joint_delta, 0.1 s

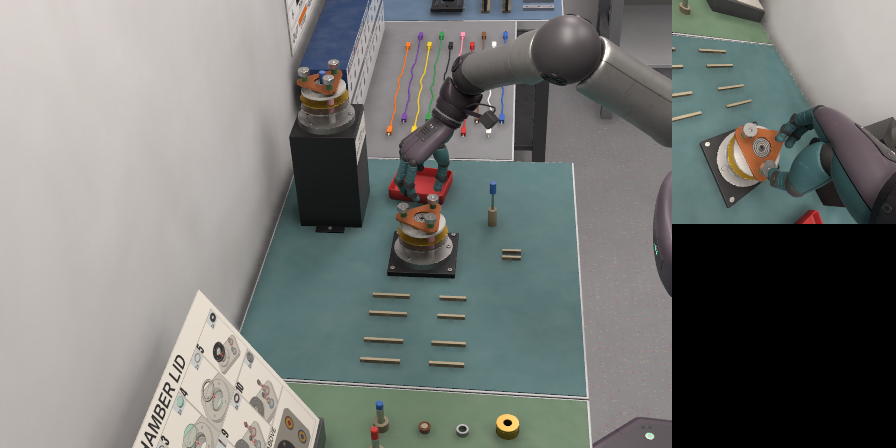R joints -19 52 -58 99 91 69 -113, 568 -77 145, 0 0 -100, 79 61 0, 36, tips 15 21 124, 24 72 126, 6 72 125, -10 40 66, -22 39 59. Torso joints 753. Base. Camera 308 1378 1180, 23 -77 -60, -97 -23 -8

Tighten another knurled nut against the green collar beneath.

R530519520440467560451501t500500500i500500500m500500500r500500500l500500500
